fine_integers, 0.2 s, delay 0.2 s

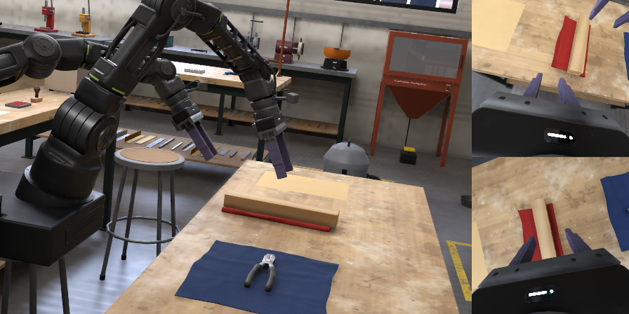R 407 -595 137, -2 -41 -91, -100 6 0, 72. L 535 -369 120, 0 -62 -78, -100 0 0, 40. Camera -1219 -763 530, 96 18 -22, 20 -97 11
40677,-59504,13741,19211,-20439,4161,7169,53453,-36901,11983,18372,-18342,6360,4000

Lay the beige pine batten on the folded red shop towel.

39361,-60050,16266,19182,-20434,4105,7169,53483,-36902,11984,18379,-18341,6367,4000
